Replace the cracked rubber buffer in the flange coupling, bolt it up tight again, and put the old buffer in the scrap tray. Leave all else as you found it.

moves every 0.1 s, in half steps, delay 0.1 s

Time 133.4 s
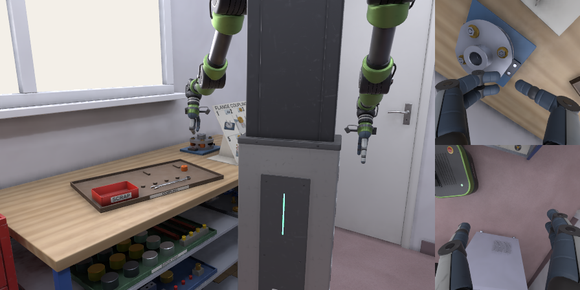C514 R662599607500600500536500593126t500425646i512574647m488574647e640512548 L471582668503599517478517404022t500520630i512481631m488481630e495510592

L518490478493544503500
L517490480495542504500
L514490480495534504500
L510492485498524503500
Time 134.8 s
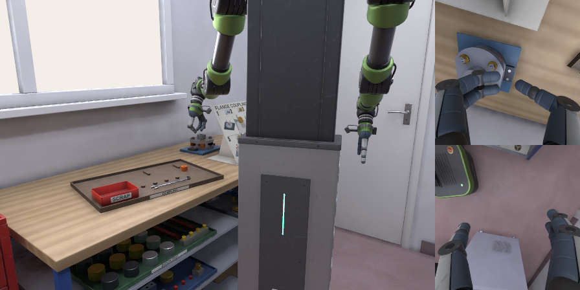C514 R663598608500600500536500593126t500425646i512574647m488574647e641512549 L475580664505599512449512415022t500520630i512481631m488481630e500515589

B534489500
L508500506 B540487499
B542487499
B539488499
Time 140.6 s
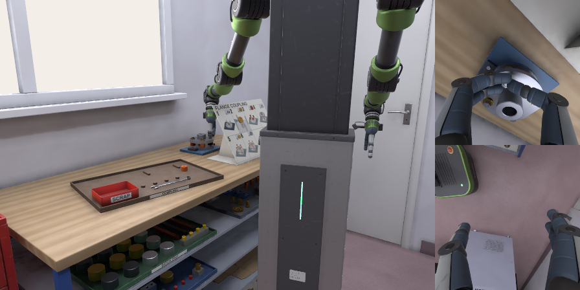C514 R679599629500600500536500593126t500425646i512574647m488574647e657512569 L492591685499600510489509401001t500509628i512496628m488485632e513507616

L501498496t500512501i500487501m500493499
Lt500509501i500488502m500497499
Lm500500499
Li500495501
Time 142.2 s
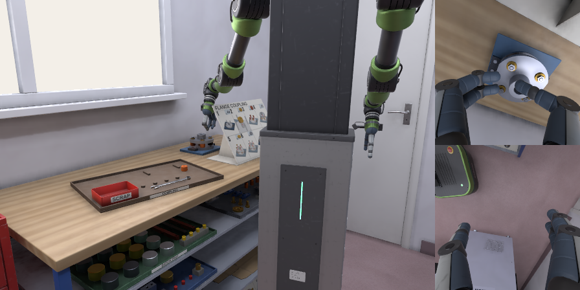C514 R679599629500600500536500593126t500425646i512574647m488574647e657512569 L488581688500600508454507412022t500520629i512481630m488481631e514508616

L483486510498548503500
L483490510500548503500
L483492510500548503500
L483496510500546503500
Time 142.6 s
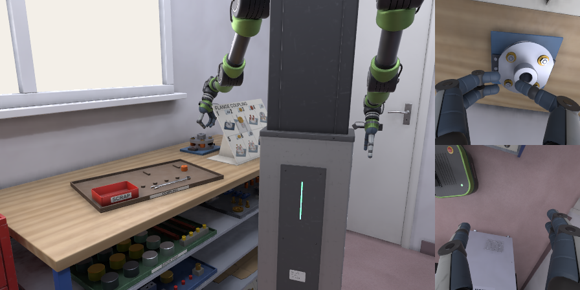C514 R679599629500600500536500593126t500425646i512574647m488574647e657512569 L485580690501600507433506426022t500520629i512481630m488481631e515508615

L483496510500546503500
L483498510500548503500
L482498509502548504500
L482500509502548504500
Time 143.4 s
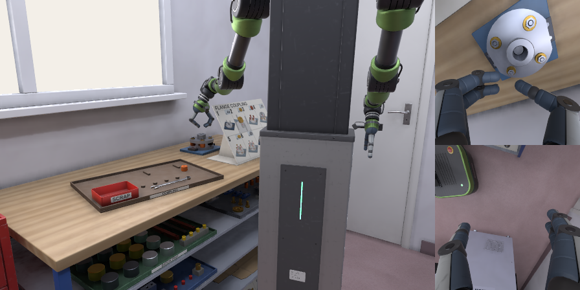C514 R679599629500600500536500593126t500425646i512574647m488574647e657512569 L479580695502600507404504472022t500520629i512481630m488481631e514512612

L488498506502534501500
L492498504502524501500
L496498502502514501500
hold
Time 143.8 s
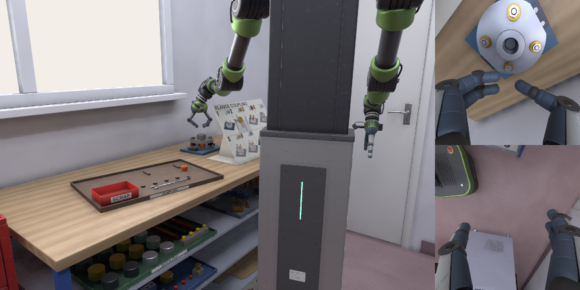C514 R679599629500600500536500593126t500425646i512574647m488574647e657512569 L477580696503600507401504489022t500520629i512481630m488481631e514513611

hold
hold
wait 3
L502504497
L502514497500502500500
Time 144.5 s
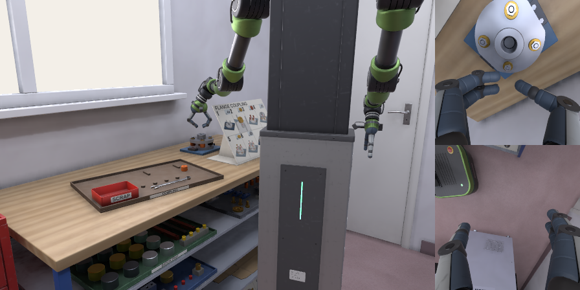C514 R679599629500600500536500593126t500425646i512574647m488574647e657512569 L477581696503600507401503490022t500520629i512481630m488481631e514513610

L504526498500504500500
L504536498500506500500
L504540498
L502538497
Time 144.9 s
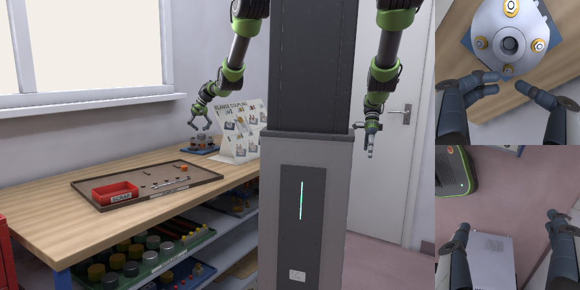C514 R679599629500600500536500593126t500425646i512574647m488574647e657512569 L477586697503600507400504493022t500520629i512481630m488481631e514512611

L502528497
L502518497
L501508496
hold
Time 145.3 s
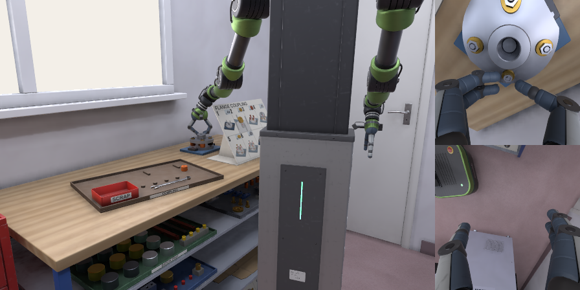C514 R679599629500600500536500593126t500425646i512574647m488574647e657512569 L477591697503600507400504493022t500520629i512481630m488481631e513511613

hold
Lt500496500i500504500m500505499
Lt500495500i500505500
Lt500495500m500505500
Lt500495500i500505500m500505500
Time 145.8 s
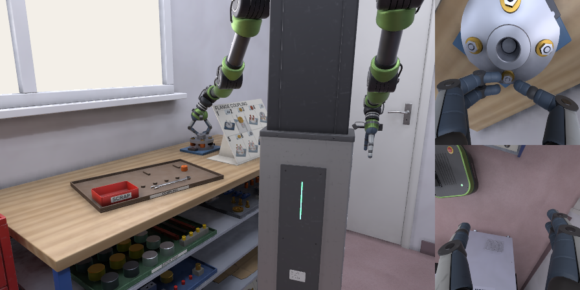C514 R679599629500600500536500593126t500425646i512574647m488574647e657512569 L477591697503600507400504493015t500516629i512485630m488484630e513511613

Lt500495500i500505500m500505500
Lt500495500i500505500m500505500
Lt500495500i500505500m500505500
Lt500495500i500499500m500505500
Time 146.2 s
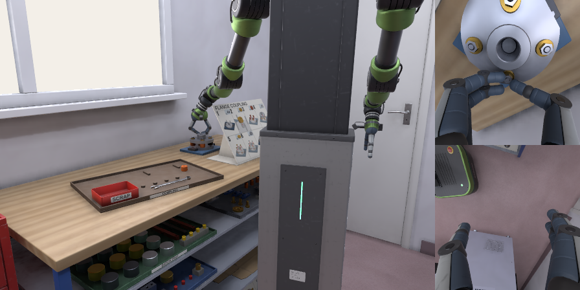C514 R679599629500600500536500593126t500425646i512574647m488574647e657512569 L477591697503600507400504493004t500510629i512489631m488490630e513511613

Lt500501500i500499499m500505500
L502500497500502500500t500497498i500504498m500502499
Lt500490493i500510495m500506496
L502498497t500484488i500516492m500510492
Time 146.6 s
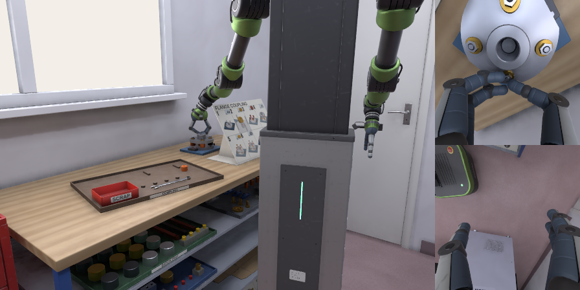C514 R679599629500600500536500593126t500425646i512574647m488574647e657512569 L477591697503600507400503493000t500509629i512488631m488495630e513511613

Lt500482486i500517490m500511492
Li500518490m500507495
hold
Lm500505497
L502498497502498501500
L502498497502486501500
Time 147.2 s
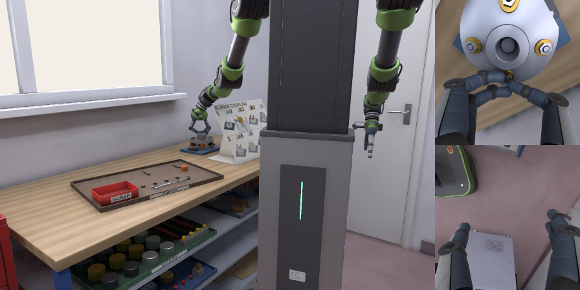C514 R679599629500600500536500593126t500425646i512574647m488574647e657512569 L477591697503600507400504494000t500508629i512488631m488500626e513511613

L502498497504474501500
L501498496506466499500
L501498496508462499500
L501498496508462499500
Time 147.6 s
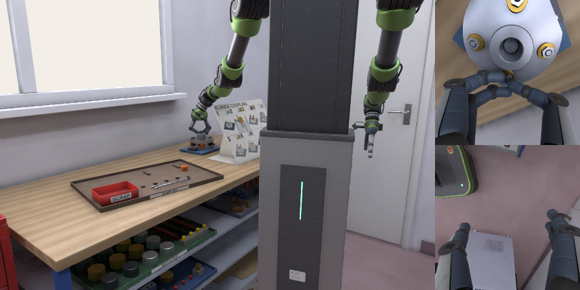C514 R679599629500600500536500593126t500425646i512574647m488574647e657512569 L477591697502600509402504480000t500508629i512488631m488501626e513509614

L501498496507460500500
L501498496507460500500
L502498497507462500500t500487490i500515492m500504497
L502498497506474499500t500495497i500505498m500501499
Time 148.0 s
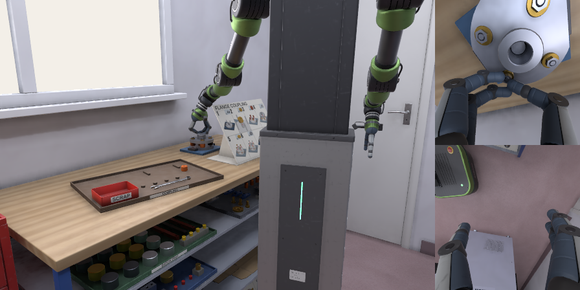C514 R679599628500600500536500593126t500425646i512574647m488574647e657512569 L476591696500599514409506458000t500508629i512487631m488501626e512507616

L502498497503486499500t500501500i500499500m500499500
Lt500502500i500498500m500498500
Lt500504500i500496500m500497500
Lt500508501i500492500m500488502
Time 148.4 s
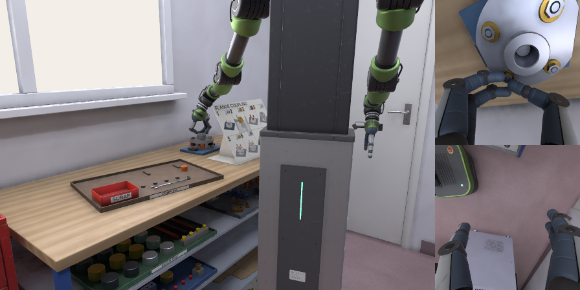C514 R679599629500600500536500593126t500425646i512574647m488574647e657512569 L476591697499599516413507451000t500509628i512487631m488499627e512506617

Lt500512501m500484503
Lt500509501i500497500m500486503
Lt500504500
Li500501499m500496501
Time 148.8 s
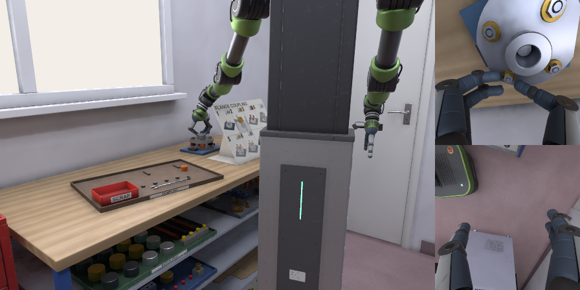C514 R679599629500600500536500593126t500425646i512574647m488574647e657512569 L477591697499599516413507451022t500521630i512481631m488483630e512506616

hold
hold
L502484497
L502472497t500504500i500495500m500495500
L505456496500502500500t500512500i500487500m500486500
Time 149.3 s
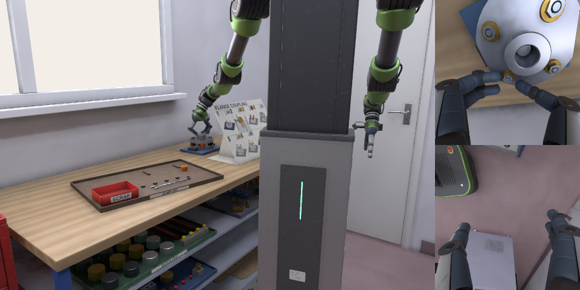C514 R679599629500600500536500593126t500425646i512574647m488574647e657512569 L476590697499599516413507451022t500521629i512481630m488482630e513507616

L511448495498504499500t500520511i500479511m500479511
L521450495498510499500t500524516i500475516m500474516
L531464497498514496500t500525513i500473513m500473513
L540478499496518495500t500525506i500478506m500478506
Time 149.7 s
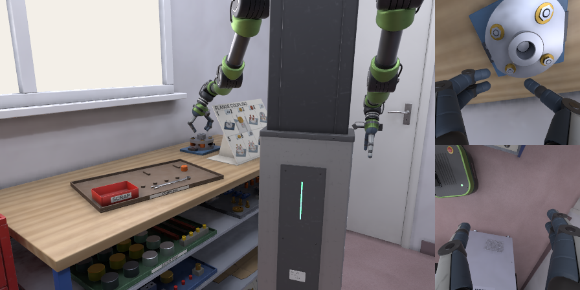C514 R679599629500600500536500593126t500425646i512574647m488574647e657512569 L478583696500599515412507454071t500544642i512456643m488456643e514511612

L544486499495520494500t500523502i500477502m500478502
L546492498493522495500t500516500
L544492499493522495500
L547494499493522495500
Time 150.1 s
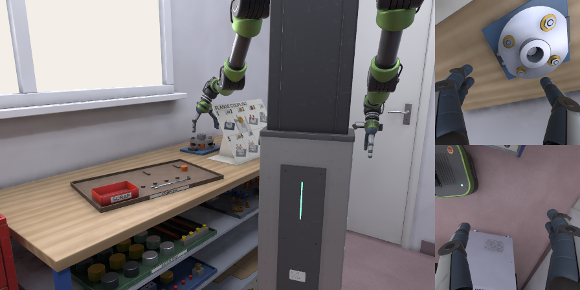C514 R679599629500600500536500593126t500425646i512574647m488574647e657512569 L486581697504599512407508464123t500570646i512430647m488430647e517512612

L547494499496522495500t500501500
L547494499496522495500
L546494500495522497500
L546494500493522495500
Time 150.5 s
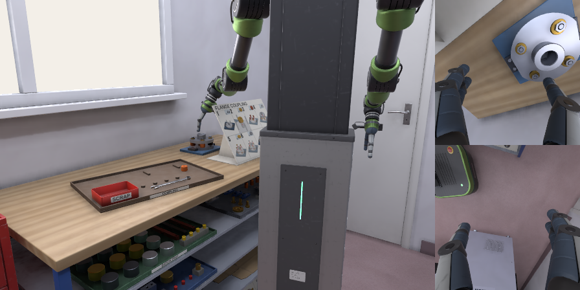C514 R679599629500600500536500593126t500425646i512574647m488574647e657512569 L494580697509599507403510478126t500572645i512429647m488430647e520513611

L546494500493520495500
L543498498493518495500
L537502499495516497500
L526510498497512498500
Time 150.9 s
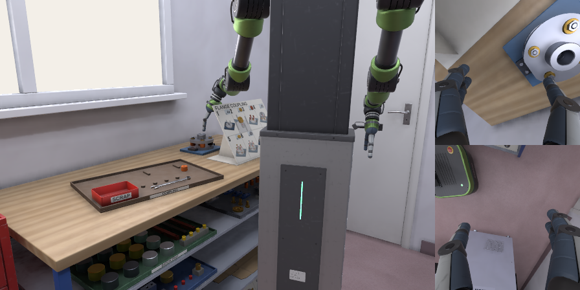C514 R679599629500600500536500593126t500425646i512574647m488574647e657512569 L501580697511599503401512487126t500572645i512429647m488430647e522513612

L517516497498508499500
L508518496
L502514497
L500508497
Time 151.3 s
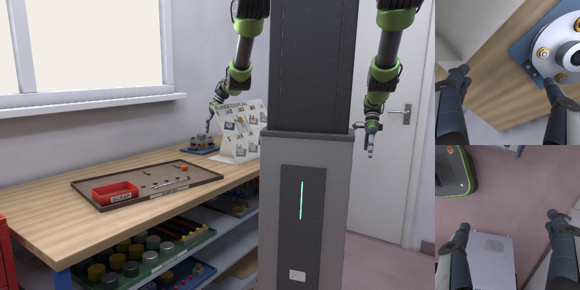C514 R679599629500600500536500593126t500425646i512574647m488574647e657512569 L504583697512599501401512492126t500572645i512429647m488430647e523512613

hold
hold
hold
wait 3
L491502513
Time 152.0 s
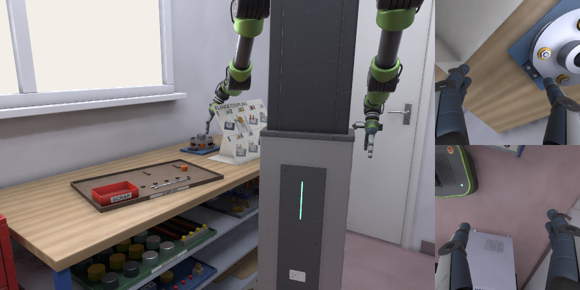C514 R679599629500600500536500593126t500425646i512574647m488574647e657512569 L504584698512599501401512492126t500572645i512429647m488430647e523512613

L476506527
L444510522
L422512504
L439510482
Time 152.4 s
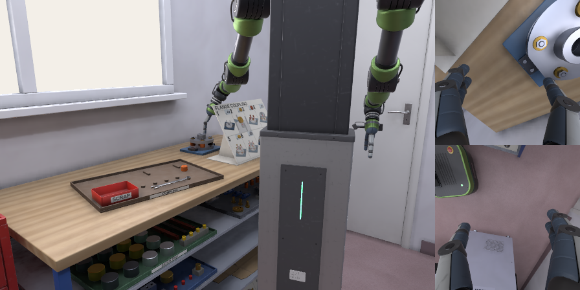C514 R680599629500600500536500593126t500425646i512574647m488574647e657512569 L496586701512599500401512491126t500572645i512429647m488430647e519505619

L477506470
L511502456
L525496454
L545494460500500500500
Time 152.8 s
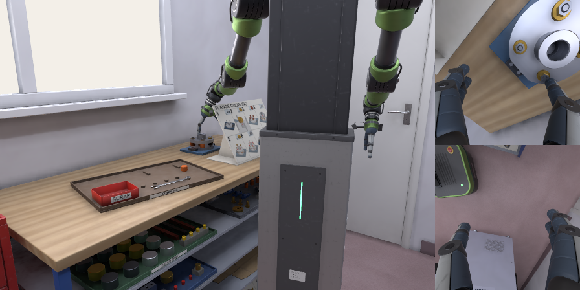C514 R679599629500600500536500593126t500425646i512574647m488574647e657512569 L493586696512599501401512492126t500577643i512429647m488430647e519512612

L561492482t500493503
L552490524t500492504
L521492554t500494503
L467496548t500499500
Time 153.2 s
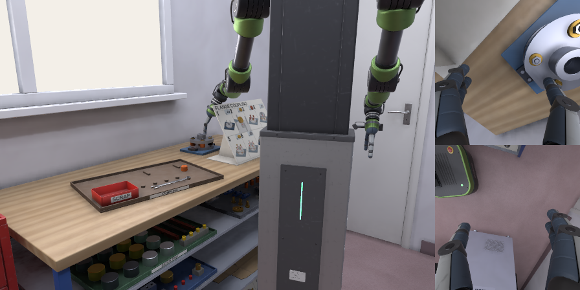C514 R680599628500600500536500593126t500425646i512574647m488574647e657512569 L501585699512599501401512492124t500570647i512429647m488430647e522511614

L431504518t500501499
L440508488
L477504470
L510498458
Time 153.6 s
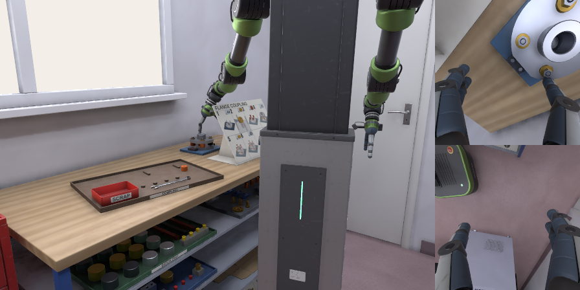C514 R679599629500600500536500593126t500425646i512574647m488574647e657513569 L492587700512599501401512492125t500571646i512429647m488430647e517507617

L526496452
L546496462
L561492482
L552490524t500492503
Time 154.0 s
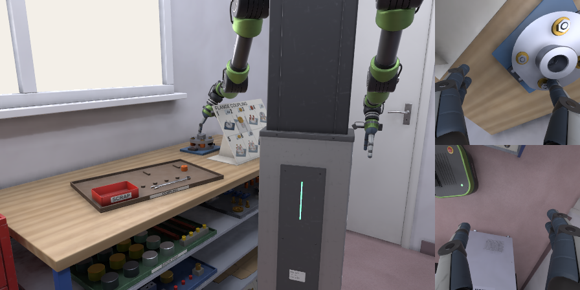C514 R679599628500600500536500593126t500425646i512574647m488574647e657512569 L498586694512599501401512492126t500576644i512429647m488430647e521515609

L521492554t500493503
L469496549t500499501
L431504518t500501500
L440506488
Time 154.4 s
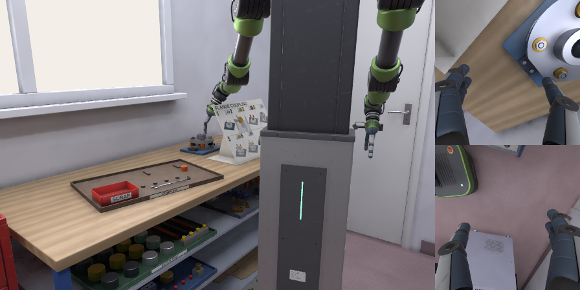C514 R680599629500600499536501593126t500425646i512574647m488574647e657512569 L496586701512599501401512492125t500571646i512429647m488430647e519505619

L476504468
L510500458
L526498452
L546496462
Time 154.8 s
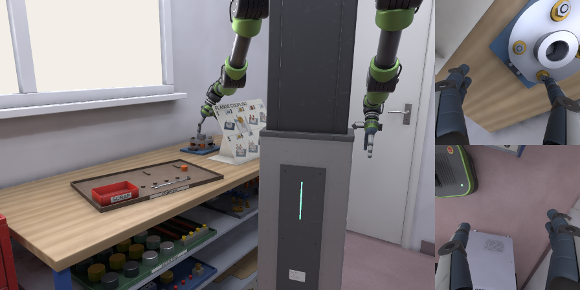C514 R679599629500600500536500593126t500425646i512574647m488574647e657512569 L493586696512599502401512492126t500577644i512429647m488430647e519512612

L563492483t500493502
L552488527t500492503
L520490555t500494502
L467496548t500499501
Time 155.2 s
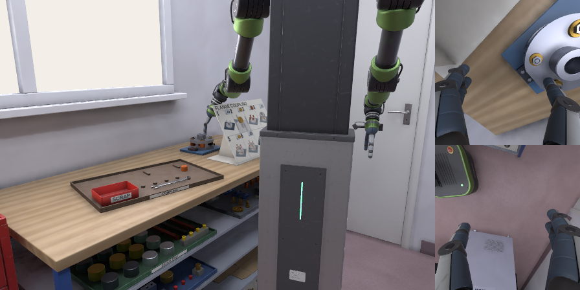C514 R680599628500600500536500593126t500425646i512574647m488574647e657512569 L501585698512599501401512492124t500570646i512429647m488430647e522511614

L431504518t500501500
L441506486
L477504470
L510500458
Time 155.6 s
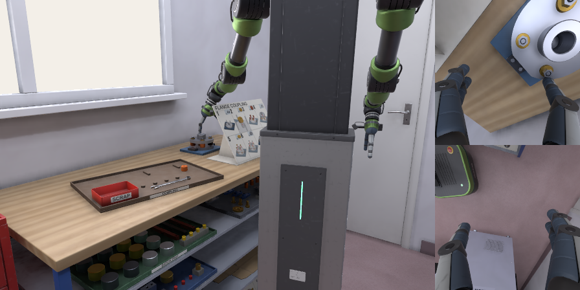C514 R679599629500600500536500593126t500425646i512574647m488574647e657513569 L492587699512599501401512492126t500573646i512429647m488430647e518507617

L526496452
L546494462
L561492482
L553488525t500492503
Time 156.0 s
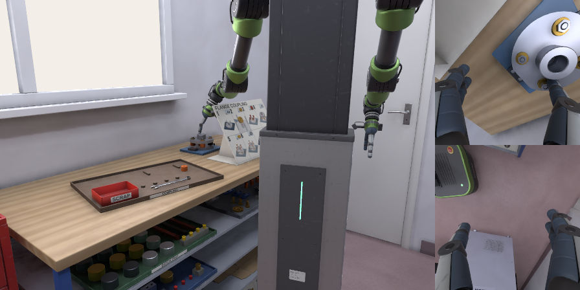C514 R679599628500600500536500593126t500425646i512574647m488574647e657512569 L497586694512599501401512492126t500576644i512429647m488430647e521515609

L523490555t500493502
L467496548t500498500
L430504520t500501500
L439508487
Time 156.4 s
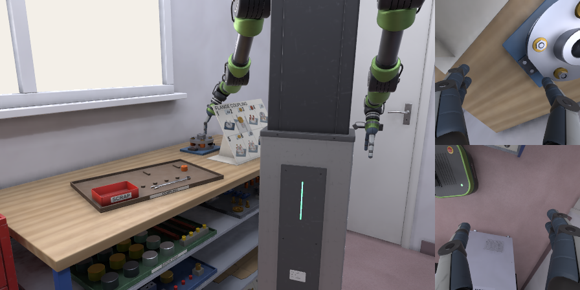C514 R680599629500600499536501593126t500425646i512574647m488574647e657512569 L496586701512599501401512492124t500570646i512429647m488430647e519505619

L477504470
L511500456
L526496452
L546494462
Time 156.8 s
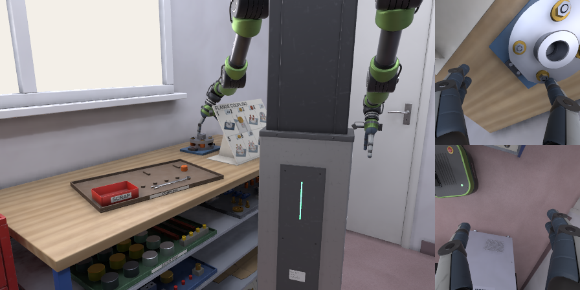C514 R679599629500600500536500593126t500425646i512574647m488574647e657512569 L493586696512599502401512492126t500577644i512429647m488430647e519512612

L563492483t500493502
L552488527t500492503
L520490555t500494502
L467496548t500499500
